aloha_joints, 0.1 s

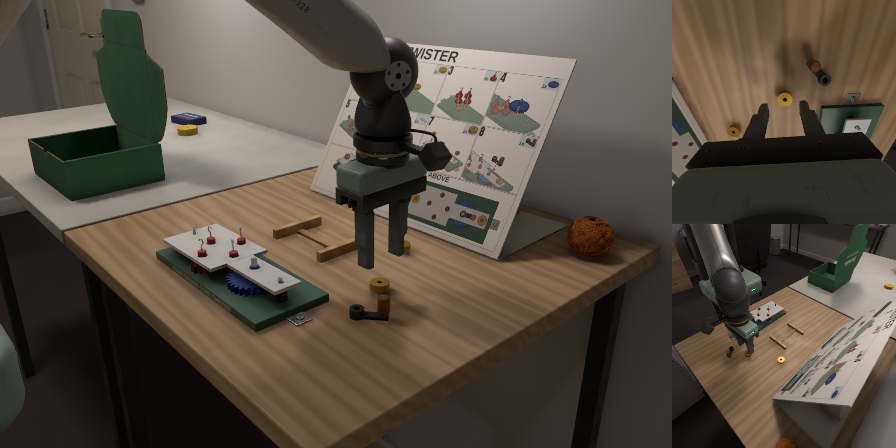R joints 32 34 11 96 -8 51 -110, 538 -220 56, 0 0 -100, -100 -4 0, 44. Torso joints 482. Camera 49 -727 383, 59 72 -38, 77 -64 -2
[0.562, 0.594, 0.197, 1.670, -0.137, 0.889, -1.918, 0.40, 0.482]

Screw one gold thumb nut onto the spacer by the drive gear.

[0.557, 0.624, 0.192, 1.689, -0.146, 0.840, -1.910, 0.40, 0.482]
